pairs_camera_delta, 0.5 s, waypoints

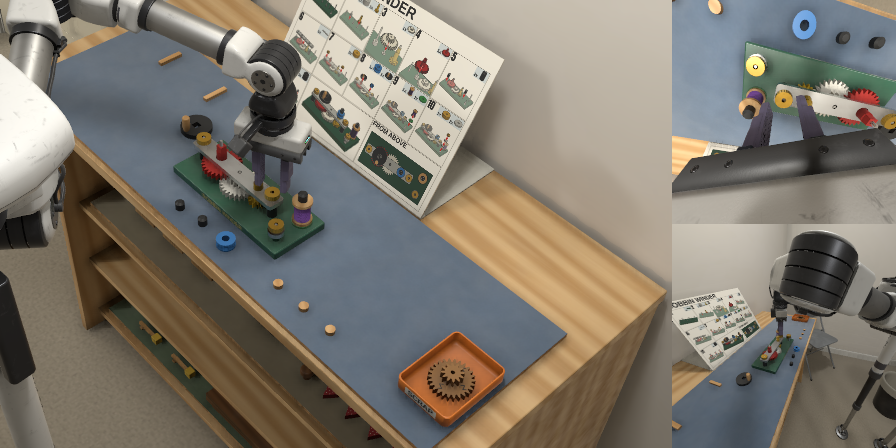R -102 -70 1633, -5 69 72, -94 -28 21, 33. Base. Camera 1235, 5 -69 -72

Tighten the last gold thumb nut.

position x=-2 y=+9 z=+9 rotation rx=+2.7 ry=-37.2 rz=-38.7
